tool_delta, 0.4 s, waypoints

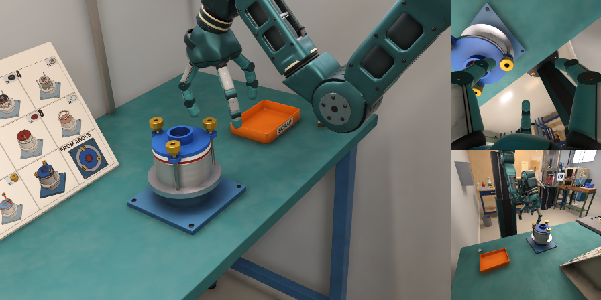R -23 442 908, 16 99 -4, 95 -16 -27, 113, tips 0 -65 153, 56 32 153, -56 32 153. Base. Camera 1494, -3 51 86, 100 6 0

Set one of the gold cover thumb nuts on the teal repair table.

R500487501507500492471t500510500i484490500m516490500 B500500500
